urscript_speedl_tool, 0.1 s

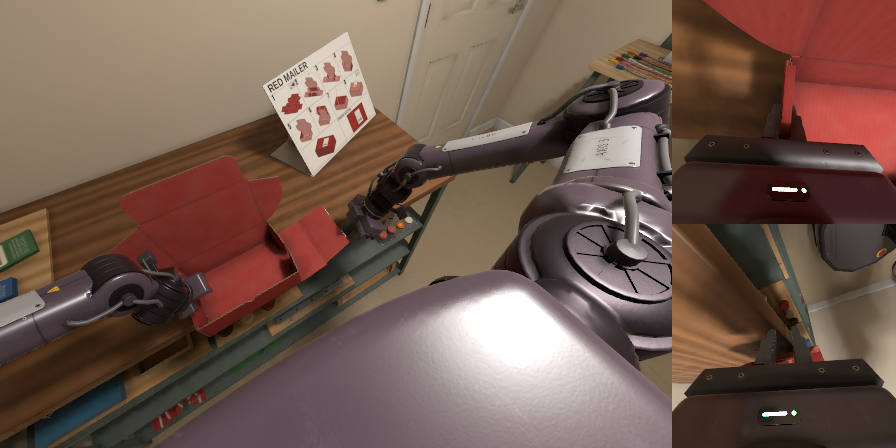R 24 635 382, -53 83 -18, 26 -4 -97, 22. L -345 628 222, -24 90 36, 83 0 56, 9. Base. Head -34 56. Camera 1518, 0 83 56, 100 0 0

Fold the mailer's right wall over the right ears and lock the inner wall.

speedl(in_tool([-0.153, -0.040, -0.073, -0.23, 0.07, -0.46]), a=5) # right
rq_move(129) # right
speedl(in_tool([0.000, 0.000, 0.000, 0.00, 0.00, 0.00]), a=5) # left
rq_move(255) # left
set_base([0.000, 0.000, 0.00])
set_head([0.00, 0.00])
